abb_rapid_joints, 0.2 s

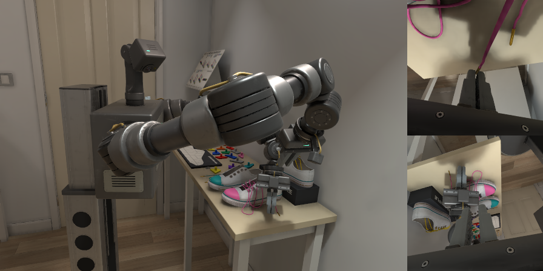R joints 123 44 -104 93 -70 51 51, 513 -224 260, -13 56 -82, -98 -22 1, 12. L joints 107 -6 -120 77 -35 29 -98, 527 -123 44, -11 -41 -91, 96 -27 0, 2. Torso joints 609. Base. Camera 228 -906 507, 7 97 -25, 100 -6 4
T_ROB_R: MoveAbsJ [122.8,43.7,-103.6,93.4,-70.1,50.8,50.8], vmax, fine, tool0;
T_ROB_R: g_MoveTo 12.4;
T_ROB_L: MoveAbsJ [106.6,-6.4,-120.3,77.4,-34.8,29.3,-98.5], vmax, fine, tool0;
T_ROB_L: g_MoveTo 2.4;
Set_torso [608.6];
Set_base [0.0,0.0,0.0];

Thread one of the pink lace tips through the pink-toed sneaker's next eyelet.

T_ROB_L: MoveAbsJ [106.5,-6.8,-123.0,77.5,-35.6,28.7,-100.5], vmax, fine, tool0;
T_ROB_L: g_MoveTo 0.0;
